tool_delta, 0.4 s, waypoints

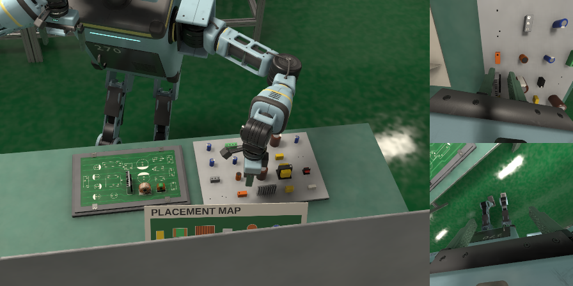R -409 1118 1334, 0 100 0, -98 0 19, 110. L 180 1328 990, 0 100 -1, 6 1 100, 28. Base. Camera 2267, 4 76 65, 100 -6 0

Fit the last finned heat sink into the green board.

R500500500 L442503511500499476500 B500500500
